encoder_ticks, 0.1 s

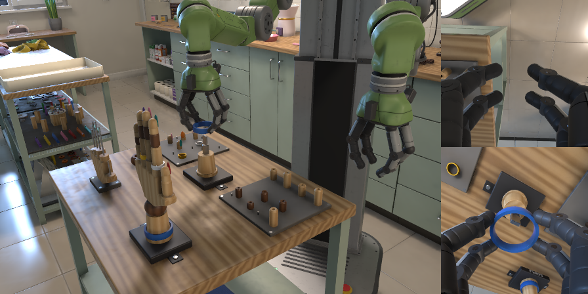R joints 3 -32 85 52 131 133 38, 452 -218 931, 0 0 -100, 2 100 0, 40, tips 19 -28 146, 18 28 146, -18 28 146, -18 -28 146. L joints 0 0 38 77 65 -153 -55, 505 193 918, 0 -1 -100, 50 87 -1, 27, tips 19 22 147, 18 -22 147, -18 -22 147, -18 22 147. Torso joints 767. Base. Camera 1244 228 1269, -82 -41 -40, -43 90 -5
2085,1688,3011,2641,3538,3565,2486,40,19,-28,146,18,28,146,-18,28,146,-18,-28,146,2043,2046,2480,2925,2787,304,1425,27,19,22,147,18,-22,147,-18,-22,147,-18,22,147,767,0,0,2048

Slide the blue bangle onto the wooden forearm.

2088,1702,2985,2639,3551,3548,2495,26,18,-12,141,18,5,139,-18,4,139,-18,-4,139,2043,2047,2480,2923,2788,304,1425,27,19,21,147,18,-22,147,-18,-22,146,-18,21,146,767,0,0,2048
